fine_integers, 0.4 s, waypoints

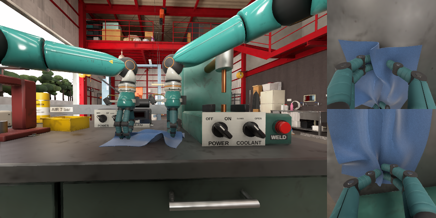R 563 -51 837, 3 0 -100, 100 -8 3, 0, tips 0 -9 142, 12 7 144, -12 9 144. L 575 109 834, -2 0 -100, 100 -8 -2, 25, tips 0 19 141, 12 -22 144, -12 -23 144. Camera 179 -4 930, 100 -4 -2, -4 -100 0
56305,-5120,83678,22894,21177,310,0,0,-872,14233,1151,685,14411,-1152,856,14407,57539,10909,83450,-23021,-21211,261,2495,0,1915,14122,1152,-2245,14371,-1152,-2334,14409

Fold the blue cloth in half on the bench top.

56378,-5140,83263,22897,21177,291,0,0,587,13508,1151,-349,13949,-1152,-298,13941,57642,10929,83029,-23002,-21221,263,917,0,1351,14232,1152,-1385,14440,-1152,-1300,14345
